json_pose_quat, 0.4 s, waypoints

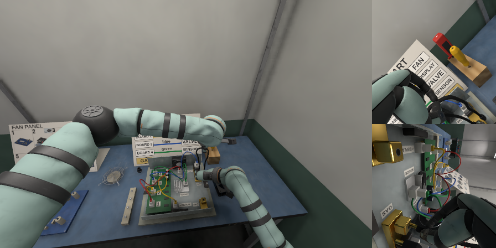R 498 -50 94, 72 16 -67, -14 99 8, 1, tips 15 29 104, 15 47 105, 5 38 53. L 509 -59 248, 0 -1 -100, -99 -15 0, 0, tips 15 -32 91, 16 -46 92, 5 -37 53. Base. Camera 123 2 644, 82 3 -57, 3 -100 0
{"right": {"position": [0.498, -0.050, 0.094], "rotation": [0.399, -0.049, 0.913, 0.067], "gripper": 0.001, "thumb": [0.015, 0.029, 0.104], "index": [0.015, 0.047, 0.105], "middle": [0.005, 0.038, 0.053]}, "left": {"position": [0.509, -0.059, 0.248], "rotation": [0.002, 0.759, -0.651, 0.003], "gripper": 0.000, "thumb": [0.015, -0.032, 0.091], "index": [0.016, -0.046, 0.092], "middle": [0.005, -0.037, 0.053]}, "base": [0.000, 0.000, 0.000]}

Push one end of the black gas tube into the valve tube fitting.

{"right": {"position": [0.500, -0.049, 0.094], "gripper": 0.000, "thumb": [0.016, 0.040, 0.100], "index": [0.015, 0.036, 0.101]}, "left": {"thumb": [0.015, -0.039, 0.087], "index": [0.017, -0.039, 0.088], "middle": [0.005, -0.038, 0.053]}}
